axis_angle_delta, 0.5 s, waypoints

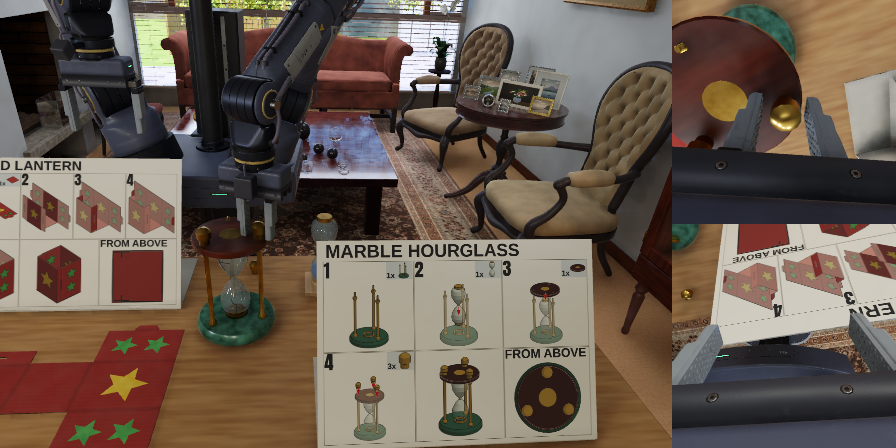R 349 -93 348, 0 0 -100, 0 -100 0, 110. L 484 199 212, 0 0 -100, 29 96 0, 36. Base. Camera 1221 332 615, -89 0 -46, -2 100 3

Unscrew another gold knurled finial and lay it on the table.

right position: 0.0 0.0 0.0
left position: 0.0 0.0 0.0; rotation: 0.10 -0.19 0.98 0.1; gripper: 0.0
base: 0.0 0.0 0.0
